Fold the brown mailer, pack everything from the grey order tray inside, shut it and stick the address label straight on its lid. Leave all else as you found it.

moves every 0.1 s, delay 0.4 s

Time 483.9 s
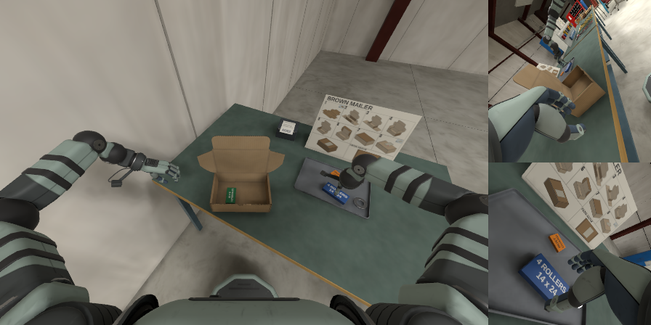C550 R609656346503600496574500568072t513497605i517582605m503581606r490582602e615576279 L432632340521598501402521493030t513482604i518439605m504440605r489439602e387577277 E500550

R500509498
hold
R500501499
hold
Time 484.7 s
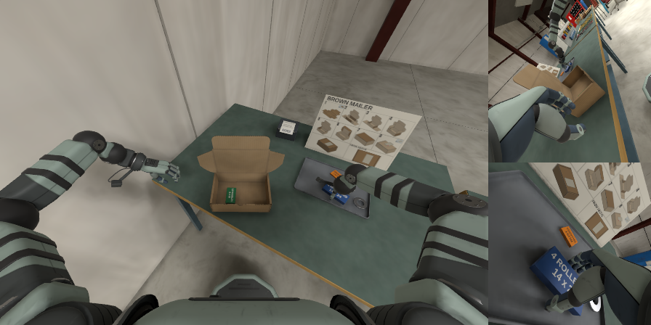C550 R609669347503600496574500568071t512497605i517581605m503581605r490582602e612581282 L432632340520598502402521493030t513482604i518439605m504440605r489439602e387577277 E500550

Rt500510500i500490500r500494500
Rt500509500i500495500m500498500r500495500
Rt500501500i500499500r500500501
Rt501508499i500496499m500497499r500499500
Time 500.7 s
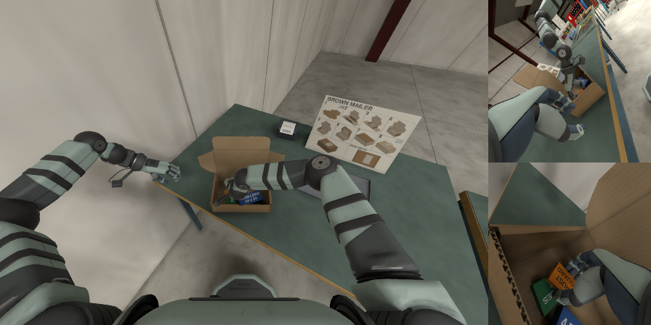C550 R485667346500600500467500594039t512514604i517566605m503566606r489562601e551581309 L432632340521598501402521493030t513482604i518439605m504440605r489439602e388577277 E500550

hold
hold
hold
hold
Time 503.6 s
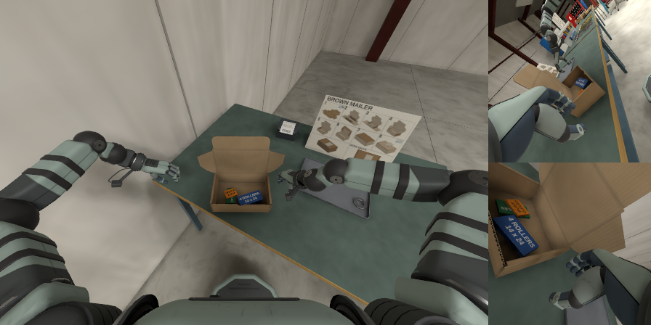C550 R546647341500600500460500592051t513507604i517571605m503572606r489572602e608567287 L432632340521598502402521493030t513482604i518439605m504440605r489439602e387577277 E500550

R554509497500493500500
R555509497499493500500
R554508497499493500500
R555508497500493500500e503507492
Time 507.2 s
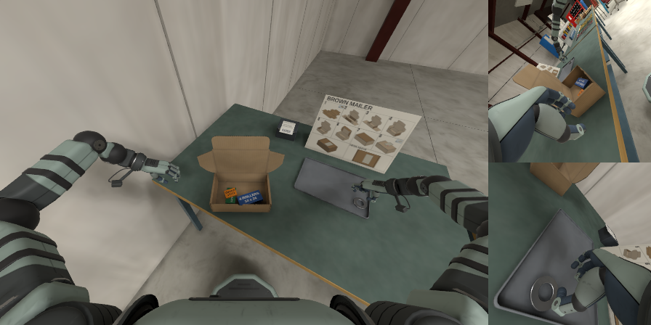C550 R630660338500600500430500571024t513515591i513567592m505537562r491534556e621576268 L432632340520598501402521493030t513482604i518439605m504440605r489439602e387577277 E500550

Rt500501500
hold
Rt500505499i501494498m500500499r500500499
Rt500501500i500499500m500500501
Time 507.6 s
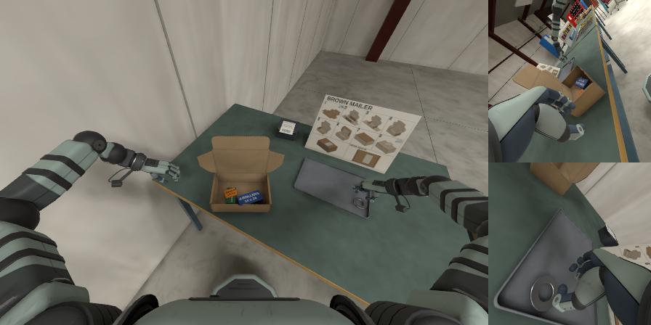C550 R630660338500600500430500571017t514518591i514559592m505537562r491534556e621576268 L432632340520598501402521493030t513482604i518439605m504440605r489439602e387577277 E500550

R500501499t500501500i500499500
R500506500i499503501m500500501
R500509501
R501510501
R501509502
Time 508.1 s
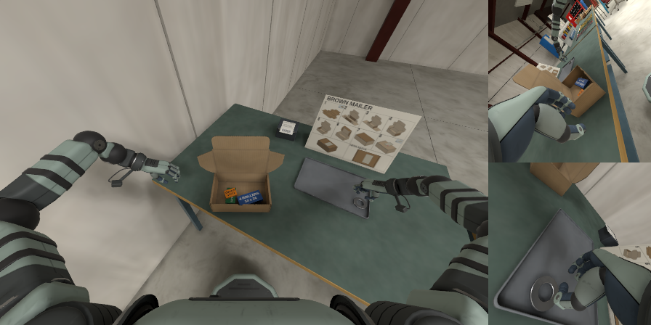C550 R630660338500600500430500571012t514521590i515555591m505536562r491534555e621576268 L432632340520598501402521493030t513482604i518439605m504440605r489439602e387577277 E500550

R501509502
R501510500
R500513499
R500514499
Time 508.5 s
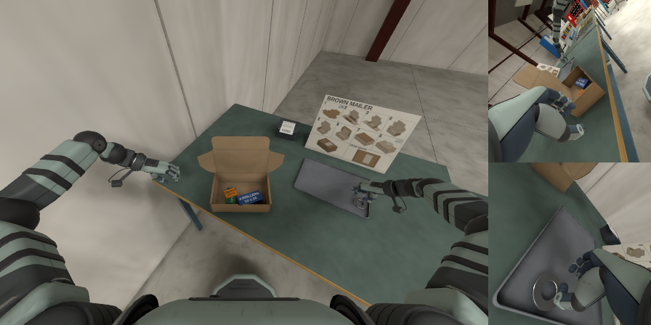C550 R630664339500600500430500571014t514520590i514558592m505536563r491534555e620579270 L432632340520598501402520493030t513482604i518439605m504440605r489439602e387577277 E500550

R500513499
R499509500
hold
Rt500501500
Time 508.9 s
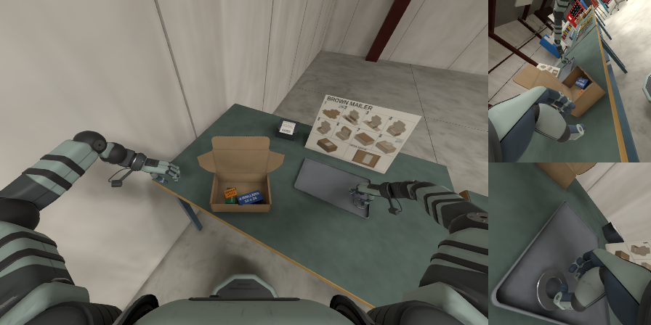C550 R631670340500600500430500571014t514520590i514558592m505536563r491534555e618583272 L432632340520598502402521493030t513482604i518439605m504440605r489439602e387577277 E500550

R500503498
hold
Rt500503500i500496500
Rt501505500i501495500
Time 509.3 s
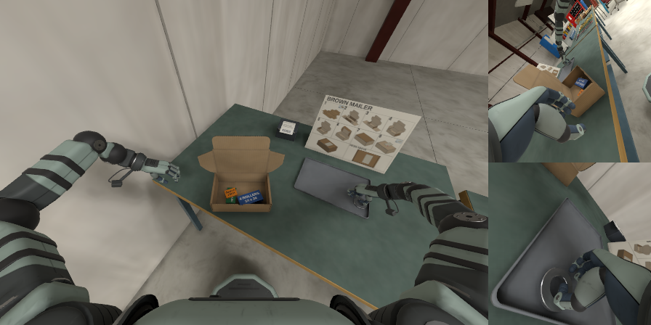C550 R631672341500600500430500572014t514520590i514558592m505536563r491534555e617587274 L432632340521598502402521493030t513482604i518439605m504440605r489439602e388577278 E500550

Ri501495500
Ri501495500
Rt500503500i500495500
Rt500503500i500495500
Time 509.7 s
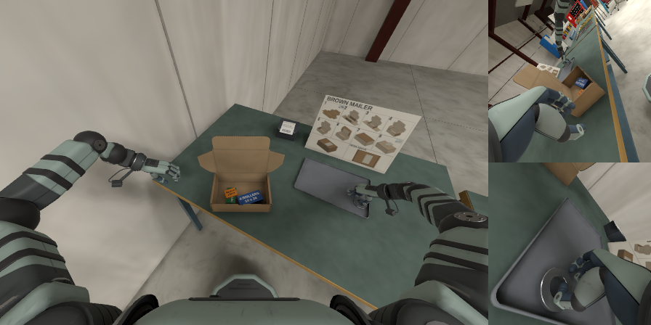C550 R631672341500600500430500571013t514521590i514556592m505536563r491534555e617586274 L432632340521598502402521493030t513482604i518439605m504440605r489439602e388577278 E500550

Rt500503500i501495500
Rt500504500i500500499
Rt500501499i501498499m500500499
Rt500504497i501495497m500500497r500500498
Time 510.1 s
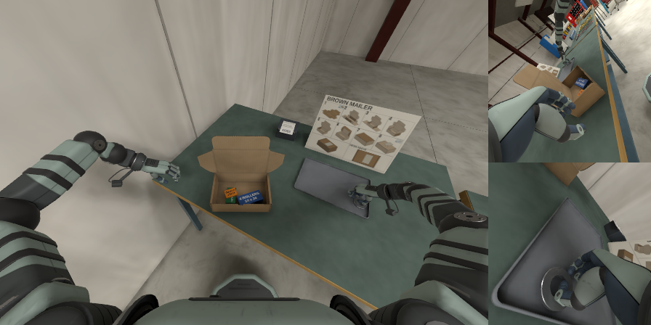C550 R631673341500600500430500572007t515524591i515550592m505536563r491534555e617586274 L432632340521598502402521493030t513482604i518439605m504440605r489439602e387577278 E500550

Rt500506496i502492496
Ri501493496m500500497r500500498
Rt500508497i501492497m500500497r500500498
Rt500507498r500500498
Rt501508497m500500497r500500498
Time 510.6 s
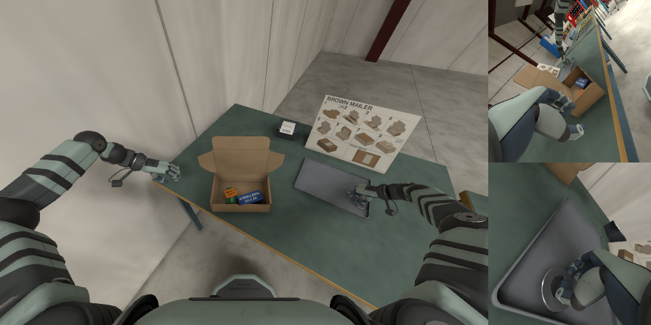C550 R631673340500600500430500572004t515526590i516549591m505537562r491534555e617587274 L432632340521598502402521493030t513482604i518439605m504440605r489439602e387577278 E500550

Rr500500498
Ri500493496m500500497r500500498
R500498498r500501498
R500495498
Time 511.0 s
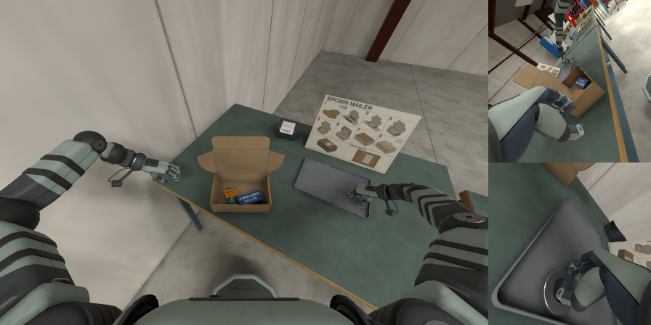C550 R631673340500600500430500571003t514526590i516547591m505537558r491534552e617587274 L432632340520598502402521493030t513482604i518439605m504440605r489439602e387577278 E500550

R500492499t502507497i501494497m500501498r500501498
R500491499t502504498i501496498r500501498
R499491499t501503499i500497499m500501499
R499490499t501504498m500500501
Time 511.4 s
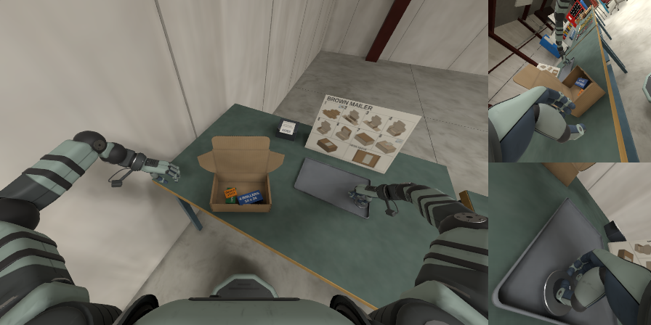C550 R631673340500600500430500571003t514526590i515547591m505537555r491534550e617587274 L432632340520598502402521493030t513482604i518439605m504440605r489439602e387577278 E500550

R499490499t500505498i501496498m500500501
R499491498t500506498i501495497
R499489499t500507497i501494496m500500499
R499488499i501493496
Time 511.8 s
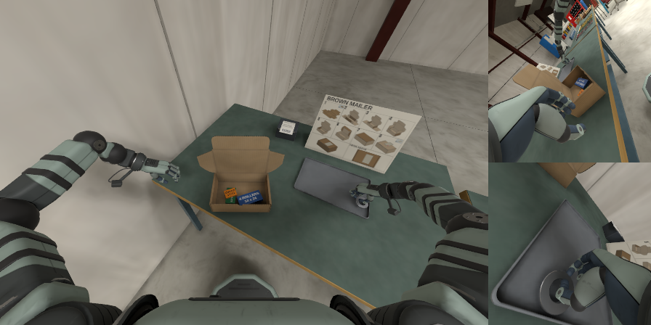C550 R631670340500600500430500572004t515526590i515547592m505538553r491536548e618584273 L432632340520598501402520493030t513482604i518439605m504440605r489439602e387577277 E500550

R499490499t500509496
R499495498
hold
hold
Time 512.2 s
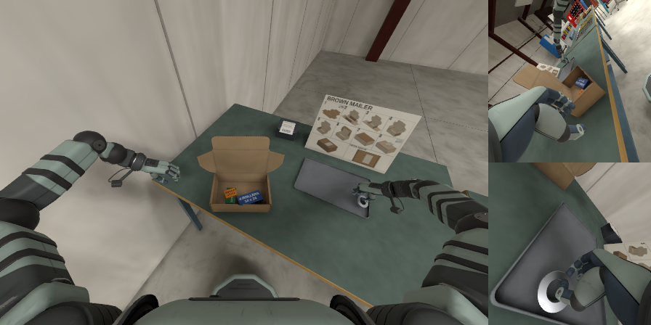C550 R631665340500600500430500571004t516526591i515547592m505537553r491536547e619580271 L432632340520598501402520493030t513482604i518439605m504440605r489439602e387577277 E500550

hold
hold
R499498499
R498498499
R498498499
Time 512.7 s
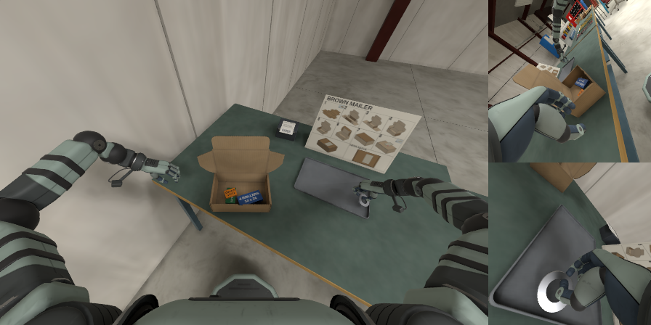C550 R631664340500600500430500571004t516526591i515547592m505537553r491536547e620579271 L432632340520598501402520493030t513482604i518439605m504440605r489439602e387577277 E500550

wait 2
R480487499500497500500
R460475499500495500500e508480489
R451471500500494500500e506483489
R451476499500494500500
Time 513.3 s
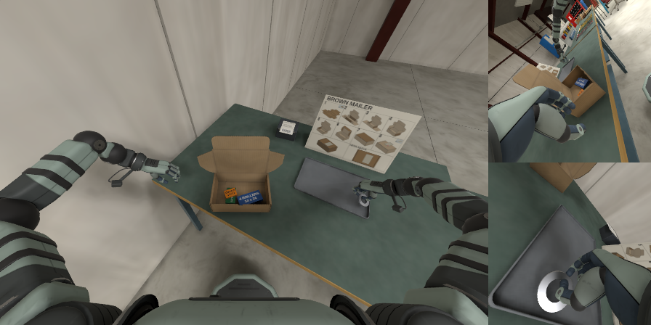C550 R630664340500600500430500571004t516526591i515547592m505537553r491536547e620579271 L432632340520598501402520493030t513482604i518439605m504440605r489439602e387577277 E500550

R450484499500494500500
R448490500500493500500
R446493501500493500500
R446494500500493500500
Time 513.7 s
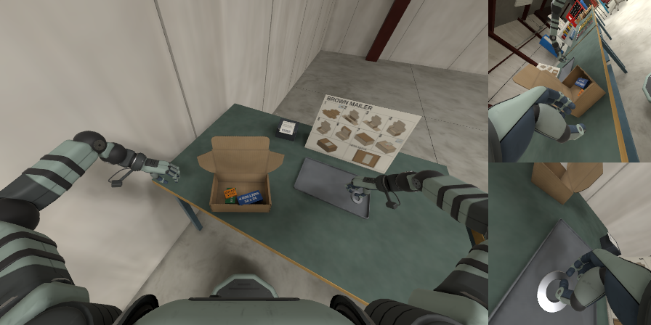C550 R614655340500600500425500566004t516526591i515547592m505537553r491536547e622572265 L432632340520598502402521493030t513482604i518439605m504440605r489439602e387577277 E500550

R447493499500493500500
R446492500500493501500
R447492500500494501500e487498521
R448493499500494500500e487499521
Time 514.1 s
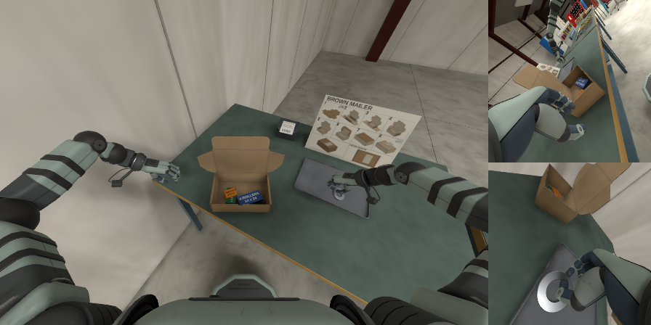C550 R591651341500600500419500558004t516526591i515547592m505537553r491536547e621569268 L432632340520598501402520493030t513482604i518439605m504440605r489439602e387577277 E500550

R447494499500493500500
R447493500500493500500
R447495500500495500500
R447496501500496500500
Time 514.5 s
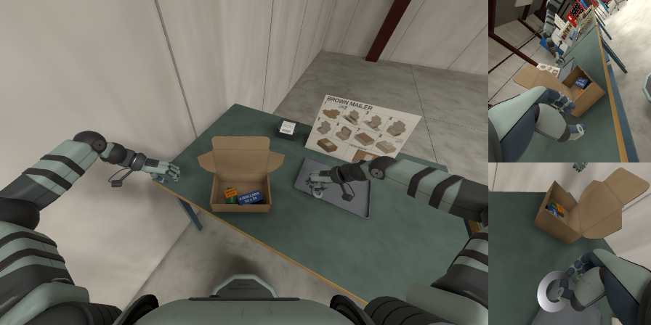C550 R568648341500600500413500550004t516526591i515547592m505537553r491536547e617567276 L432632340520598501402521493030t513482604i518439605m504440605r489439602e387577277 E500550

R448498501500496500500e473502527
R447499502501497501500
R447500501501498501500
R448500502500498500500
